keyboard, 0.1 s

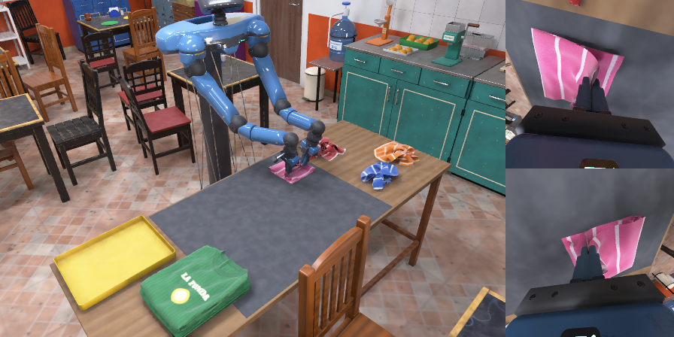R 149 1121 1644, -1 96 28, -63 -22 75, 2. L 234 1124 1715, -27 96 6, 63 23 -75, 6. Base. Camera 1981, -2 56 83, 100 3 0

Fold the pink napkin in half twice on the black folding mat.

R> x2 L> x6
